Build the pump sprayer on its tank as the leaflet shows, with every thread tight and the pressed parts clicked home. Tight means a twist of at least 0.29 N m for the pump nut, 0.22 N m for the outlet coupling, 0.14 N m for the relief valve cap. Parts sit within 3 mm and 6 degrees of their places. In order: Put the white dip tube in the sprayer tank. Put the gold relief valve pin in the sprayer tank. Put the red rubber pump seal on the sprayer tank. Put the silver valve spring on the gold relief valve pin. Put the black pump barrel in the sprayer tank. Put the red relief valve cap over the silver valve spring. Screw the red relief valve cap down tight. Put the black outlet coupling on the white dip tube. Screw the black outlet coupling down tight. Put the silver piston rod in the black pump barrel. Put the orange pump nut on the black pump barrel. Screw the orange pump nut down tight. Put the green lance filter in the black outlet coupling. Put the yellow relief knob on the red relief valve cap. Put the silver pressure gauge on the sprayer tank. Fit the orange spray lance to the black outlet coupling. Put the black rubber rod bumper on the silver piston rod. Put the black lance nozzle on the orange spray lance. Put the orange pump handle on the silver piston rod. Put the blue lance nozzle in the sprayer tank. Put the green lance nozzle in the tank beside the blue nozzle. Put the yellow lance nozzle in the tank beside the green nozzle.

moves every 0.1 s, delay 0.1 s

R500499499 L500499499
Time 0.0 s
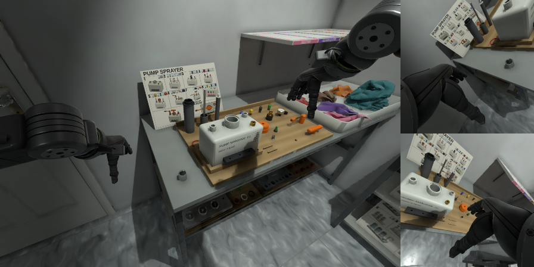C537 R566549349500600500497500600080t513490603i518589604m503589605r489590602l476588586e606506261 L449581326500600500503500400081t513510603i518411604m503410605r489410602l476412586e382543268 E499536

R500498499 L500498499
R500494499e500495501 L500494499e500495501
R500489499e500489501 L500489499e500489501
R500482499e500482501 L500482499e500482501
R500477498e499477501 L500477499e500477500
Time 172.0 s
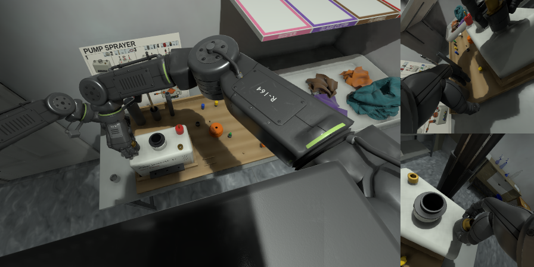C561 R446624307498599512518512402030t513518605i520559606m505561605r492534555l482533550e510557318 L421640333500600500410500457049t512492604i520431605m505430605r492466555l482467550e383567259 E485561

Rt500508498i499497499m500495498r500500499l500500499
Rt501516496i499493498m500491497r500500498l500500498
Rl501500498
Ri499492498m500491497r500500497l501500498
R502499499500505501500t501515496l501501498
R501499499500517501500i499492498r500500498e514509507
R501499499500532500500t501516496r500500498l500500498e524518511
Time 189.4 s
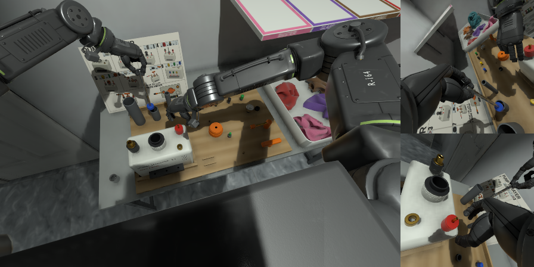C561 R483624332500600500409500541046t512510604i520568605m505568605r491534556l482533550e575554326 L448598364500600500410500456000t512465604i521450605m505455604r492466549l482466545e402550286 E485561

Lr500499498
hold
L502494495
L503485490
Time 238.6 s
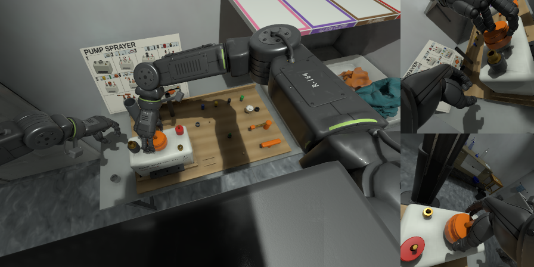C561 R465620312500600500489500401068t512499605i520580605m505580605r492534555l482533550e533555328 L425625316500600500444500417021t512477605i520444605m505444605r492466555l482467550e374555238 E485561

R501498500500467500500
Re478482492
R503499501502495499500
hold
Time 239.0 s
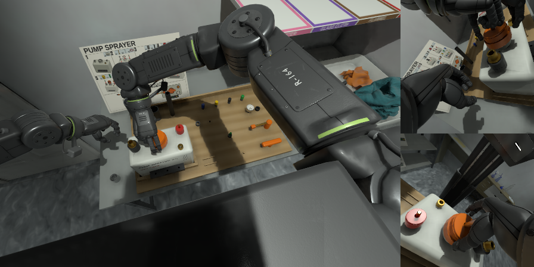C561 R465620312500600499526500403068t512499605i520580605m505580605r492534555l482533550e524547325 L426625316500600500444500417021t512477605i520444605m505444605r492466555l482467550e375555239 E485561

hold
R500500500t501502500i500496500m500497500
R500500500500500500500t501505500i500494500m500495500
R500500501i500494500m500495500
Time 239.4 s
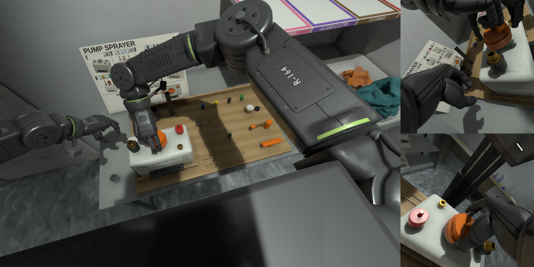C561 R465620312500600500526500403066t512500605i520578605m505578605r492534555l482533550e523547325 L426625316500600500444500417021t512477605i520444605m505444605r492466555l482467550e374555238 E485561

R501499501500502500500t500505500i500494500m500495500
R501499500500512500500t500505500i500494500m500495500
R501500499500527500500t500505500i500499500m500495500e519496506
R501500500500544501500t500504500m499500500e537502512 Le500498502
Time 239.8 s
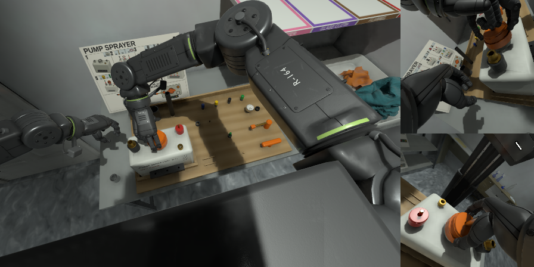C561 R465620313501600500519500402054t513506605i520572605m506573605r492534555l482533550e525547326 L426625316500600500444500417021t512477605i520444605m505444605r492466555l482467550e375555238 E485561

R501500500500558500500i499498500m500499500e554511515
R502499500500566501500t502509500i499493500m500496500r500500499l500500499e560510513
R502499500500569501500t502515499i499490500m500492499r500500497l500500498
R501499499500570501500t503516499i499490500m500491499e533465501
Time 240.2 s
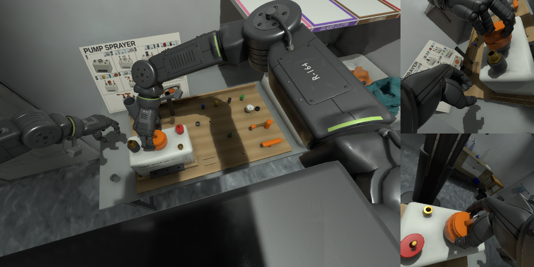C561 R465621313501600501443502418052t512508605i520572605m505573605r492534554l482533549e543548330 L426625316500600500443500417021t512477605i520444605m505444605r492466555l482467550e374554239 E485561

R500499498500567501500t503516498i499488499m500490498l501500498
R501499498499554502500i499489499r500500498l501500498
R502498498499539502500t503517498r500500498
R502498497499528501500t503518498i499492500m500492499r500500498l500500498
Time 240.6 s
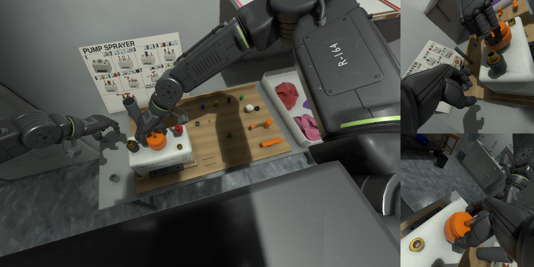C561 R464621313501600500405501468051t512507604i521570605m505571605r492534552l483533547e539526326 L425624316500600500443500417021t512477605i520444605m505444605r492466555l482467550e374554238 E485561

R502498498499525501500e458458472
R502498500500524500500i499491499m500494499r499500498l500500498e470474479
R502499501501522500500e482486487
R503499501501515500500
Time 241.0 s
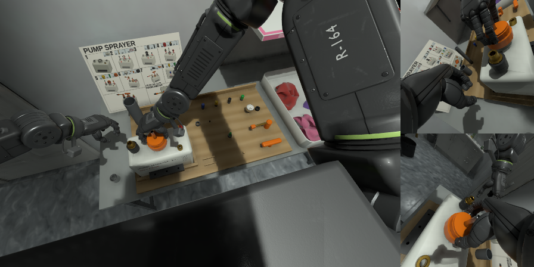C561 R465621313500600499400500497050t512507604i521571605m505570605r492534550l483533545e528514317 L426625316500600500444500417021t512477605i520444605m505444605r492466555l482467550e375554239 E485561

Rt503518498r500501498l500501499
hold
hold
hold
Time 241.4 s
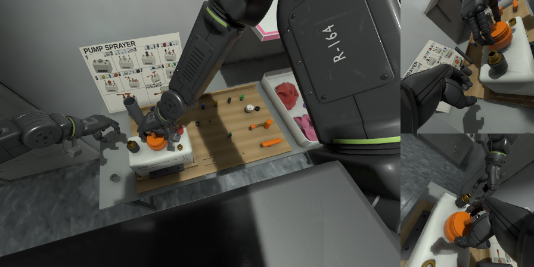C561 R465621313500600499400500507050t513508604i521571605m505570605r492535548l482534544e527513317 L426625316500600500444500417021t512477605i520444605m505444605r492466555l482467550e375554239 E485561

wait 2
R502497500
hold
R502498500500500500500
hold
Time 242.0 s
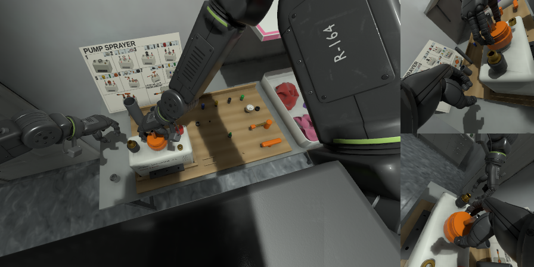C561 R465621313500600499400500507050t513508604i521571605m505570605r492535548l482534544e527513317 L426625316500600500444500417021t512477605i520444605m505444605r492466555l482467550e375554239 E485561

hold
Rt501511500i499493500m500496500r500501499
Rt500503500i500498500m500499500r500501500
Rt500499500i500501500m500501500r500499500
Rt500499500i500501500m500501500r500499500
Rt500498500i500502500m500502500
Rt500498500i500502500m500503500
Rt500494500i500506500m500507500r500500501l500500501
Rt500493500i499506500r500499503l500499503
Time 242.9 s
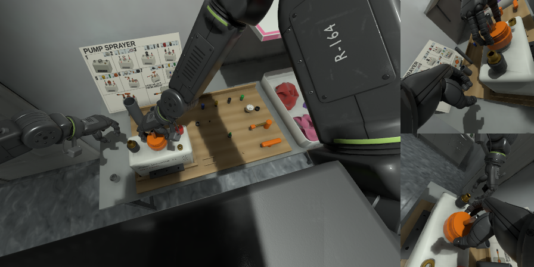C561 R465620313500600499400500507059t513504605i521576605m505575605r492534548l482534544e527513317 L426625316500600500444500417021t512477605i520444605m505444605r492466555l482467550e374554239 E485561

R501499499t499495500m500505500
Rr500500505l500499505
R501499498500497500500r500500504
R501499498500486500500
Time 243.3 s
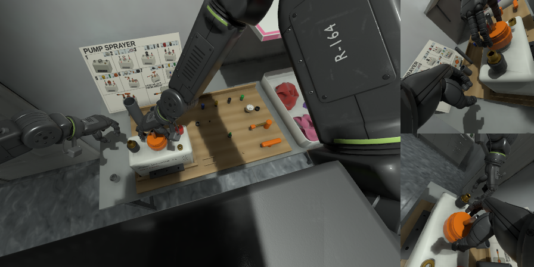C561 R465620313500600499400500506068t513498604i520580605m505580605r492534553l482532549e527513317 L426625316500600500444500417021t512477605i520444605m505444605r492466555l482467550e374554239 E485561

R501499497500473499500r500500502
R501499496500458499500e546548533
R502499499501448498500r500500501e552572536
R504499504503443498500r500500501
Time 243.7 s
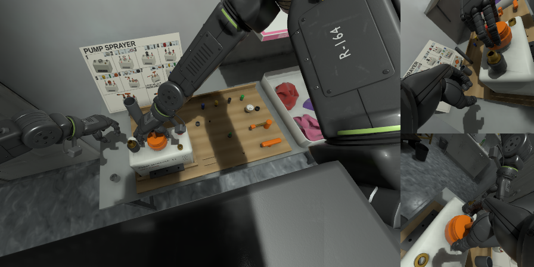C561 R464620311502600499407501462069t512499605i520580605m505580605r492534555l482533550e539526326 L426625316500600500444500417021t512477605i520444605m505444605r492466555l482467550e375554239 E485561

R505500506503442498500e512564515
R503500501502441499500e491553506
R501499497502440499500 Le500502500
R501500497502440499500
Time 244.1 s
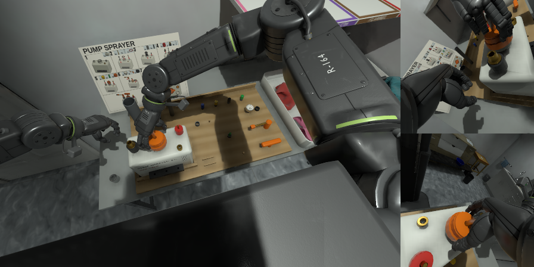C561 R465621313502600506463506407069t512499605i520580605m505580605r492534555l482533550e540547330 L425625316500600500444500417021t512477605i520444605m505444605r492466555l482467550e374554239 E485561

R501501498503441499500e458512491
R501500498502446499500e457500489
R501500498502455500500e460489488
R501500498501472500500
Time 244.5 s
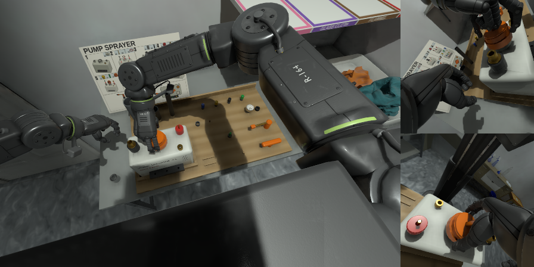C561 R465620313498600508519508402069t512499605i520580605m505580605r492534555l482533550e527548326 L426625316500600500444500417021t512477605i520444605m505444605r492466555l482467550e375554238 E485561

R501500498501487500500
hold
hold
hold
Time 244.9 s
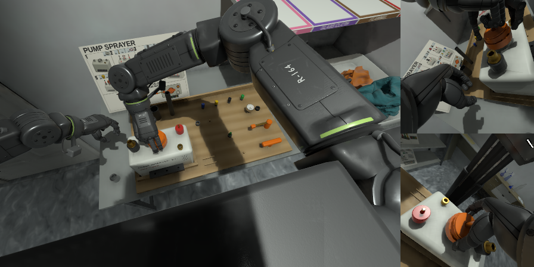C561 R465620313497600508530509405069t512499605i520580605m505580605r492534555l482533550e524546325 L426624316500600500444500417021t512477605i520444605m505444605r492466555l482467550e374554238 E485561

R501499499
hold
hold
R501500499
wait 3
Rt500504500i500495500m500496500
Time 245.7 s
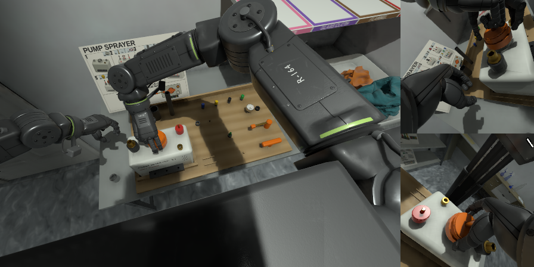C561 R465620313497600508530509405068t512499605i520580605m505580605r492534555l482533550e524546325 L426624316500600500444500417021t512477605i520444605m505444605r492466555l482467550e374554238 E485561

R501499499t500505500i500494500m500495500
R501498498m500495500
Rt500505500i500494500m500495500
Rt500505500i500494500m500495500
Ri500495500m500495500
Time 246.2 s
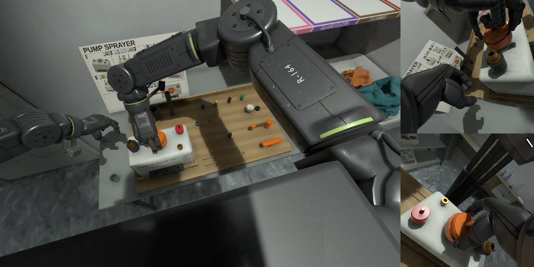C561 R465620312497600508530509405056t513504605i520572605m505573605r492534555l482533550e524546325 L426624316500600500444500417021t512477605i520444605m505444605r492466555l482467550e374554238 E485561

Rt500499500i499500500m500495500
Rt500502500i500499500m500499500
Rt500509500i499495500m500496499r500500499l501500499
R501500500t501517499i500492500m500493499r500500497l501500498
Rt501518499i499491500m500491499
Ri499490499m500490498l501500498
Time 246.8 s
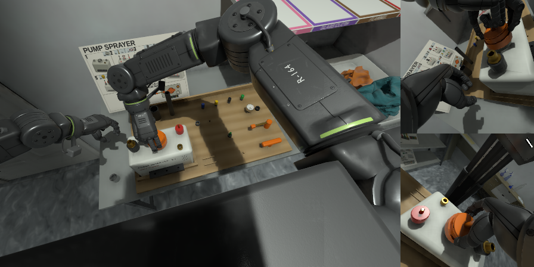C561 R465620312497600508530509405052t513507605i520571605m505572605r492534553l482533548e524546325 L426624316500600500444500417021t512477605i520444605m505444605r492466555l482467550e374554238 E485561

R501500499500504500500r500500498l501500498
R501500499500515500500t500517498r500500498
R501500499501530500500r500500498l500500498e517497506
R500500500501546500500
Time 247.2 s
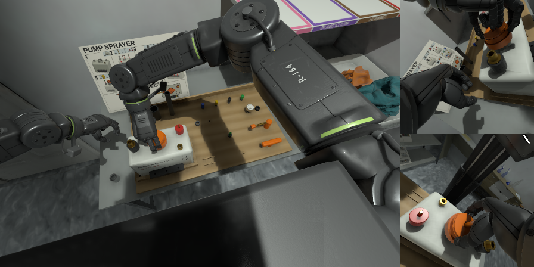C561 R465620312499600509514509401052t512507605i520570605m505572605r492533551l483533546e527546326 L426624316500600500444500417021t512477605i520444605m505444605r492466555l482467550e374554238 E485561

R500500500500558500500t501518498r500500498l500500498e537497510
R500501500500565501500e542495509
R500501501500567501500e538488506
R500500501500567501500i499491500r500501498l500501499
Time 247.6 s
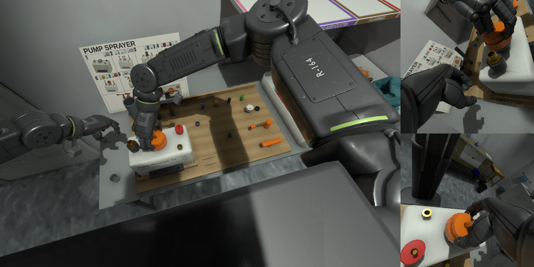C561 R464620312505600508445510417052t512507605i520570605m505572605r492533549l483533544e539543330 L425625316500600500443500418021t512477605i520444605m505444605r492466555l482467550e374554239 E485561

R500500500500561501500e502451492
R500500500500545501500
R501500500500528500500
R501500500500517500500r499501499l500501500
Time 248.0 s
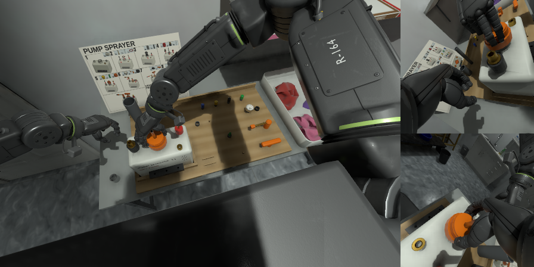C561 R464620313508600503408509463051t512506604i521570605m505572605r492534548l482534543e539528327 L425625316500600500444500417021t512477605i520444605m505444605r492466555l482467550e374554239 E485561

R501500500500513500500
R501500500500512500500
R501500500500511500500
R501500500501512499500
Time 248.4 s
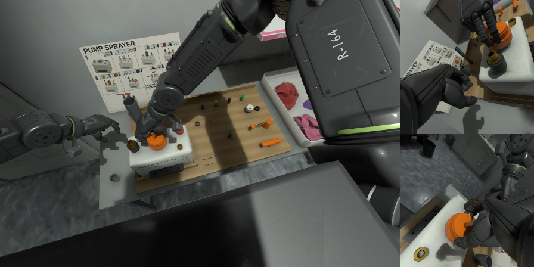C561 R464621313508600502403508478051t512506604i521570606m505571605r491535547l482534543e533520322 L425625316500600500444500417021t512477605i520444605m505444605r492466555l482467550e374554239 E485561

R501500499501512499500
R501500500500512499500
R501500500500512500500e483488486
R501499500500513500500e489493491
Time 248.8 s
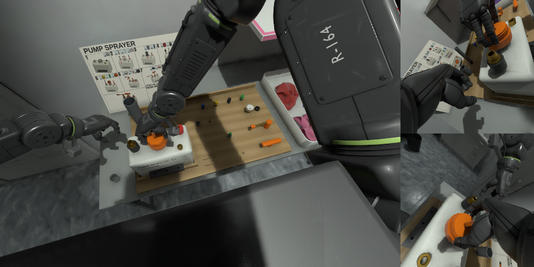C561 R464621313508600500401508492051t512506604i521569606m505571605r491535547l482534543e524513315 L426625316500600500444500417021t512477605i520444605m505444605r492466555l482467550e374554239 E485561

R502499500501511500500t503518498m500491499r500501499l500501499
hold
hold
hold
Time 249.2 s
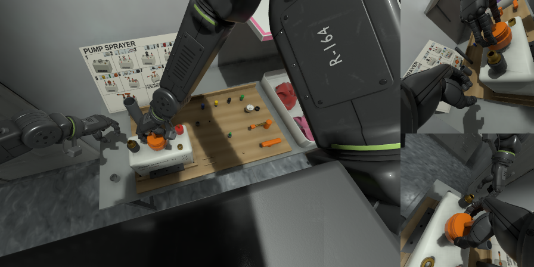C561 R464621313508600500400508501051t513506604i521570606m505571605r491536547l482535542e522511313 L426625316500600500444500417021t512477605i520444605m505444605r492466555l482467550e375554239 E485561

hold
Rt501512499i499495499m500494499
Rt500503500i500499500m500498500
Rt500499500i500501500m500501500
Rt500498500i500501500m500502500
Rt500498500i500502500m500503500
Rt500498500i500502500m500503500
Rt500494500i500507500m500506500r500500501l500499501
Ri499507500r500498505l500498504
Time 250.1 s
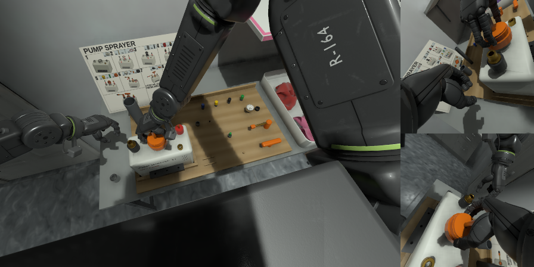C561 R464621313509600500400508502058t512503604i521573606m505575605r491536547l482535542e522511313 L426625316500600500444500417021t512477605i520444605m505444605r492466555l482467550e374554239 E485561

Rt500496500r500499504l500499503
Rr500498504l501499505
R501499499500496500500r500499504
R501499499499485500500l500500502
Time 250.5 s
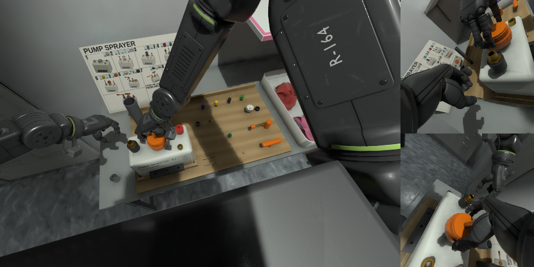C561 R464620313509600500400509501068t512498604i520579606m505579605r492534551l482534547e522511313 L426625316500600500444500417021t512477605i520444605m505444605r492466555l482467550e374554239 E485561

R501499499499470500500r500501503l500500501
R502500499500453500500r500500502l500500501e552558543
R504500501501442500500l501499502e556585544
R506501506502437500500r500500501l500500501e539589532
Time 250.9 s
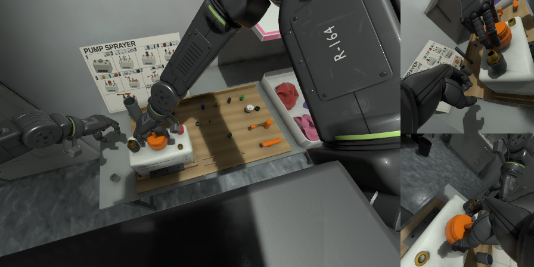C561 R464620311508600503412509453068t512498604i520580606m505579605r492534555l482533549e537527326 L426625316500600500444500417021t512477605i520444605m505444605r492466555l482467550e375554239 E485561

R506501507501437500500l500500501
R504501502500440500500
R502501497499450500500
R501501497500468500500e481512497
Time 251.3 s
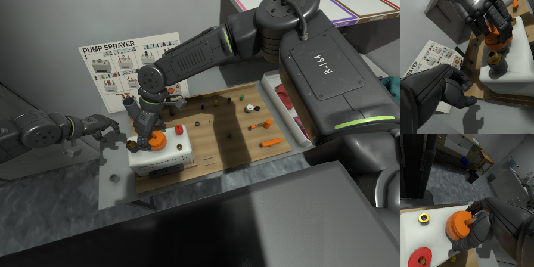C561 R465620313504600509458510410068t512498604i520580605m505579605r492534556l482533550e538547329 L425624315500600500444500417021t512477605i520444605m505444605r492466555l482467550e374554238 E485561

R501500498500485500500 Le500498502
hold
hold
hold
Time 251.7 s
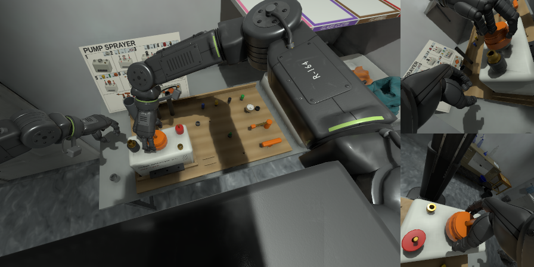C561 R465621313502600509477509403068t512498604i520580605m505579605r492534556l482533550e535547329 L426625316500600500444500417021t512477605i520444605m505444605r492466555l482467550e375554239 E485561

hold
hold
Re502511501
Re506522501 Le500501501
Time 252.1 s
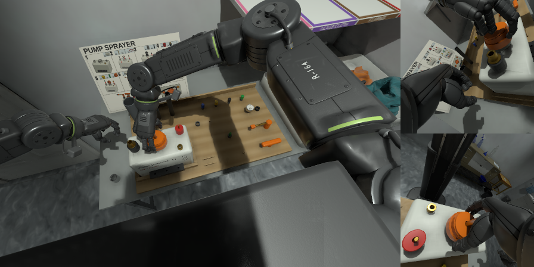C561 R465621313502600509477509403068t512498604i520580605m505579605r492534556l482533550e535548329 L426625316500600500444500417021t512477605i520444605m505444605r492466555l482467550e375554238 E485561

Re508530501
Rt500504500i500497500m500497500e506529500
R501500498t500505500i500496500m500495500
Rt500505500i500496500
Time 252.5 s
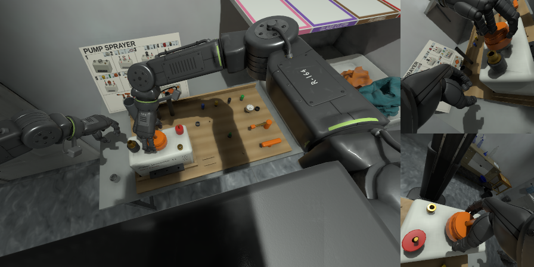C561 R465621313502600509477509403065t512500604i520578605m505578605r492534556l482533550e538557329 L426625316500600500444500417021t512477605i520444605m505444605r492466555l482467550e374555238 E485561

R501499497t500505500i500495500m500501500
R501499498500503500500t500505500i500495500
R501499499500514500500t500505500i500495500
R501500499500527500500t500501500i500501500m501500500e518504502
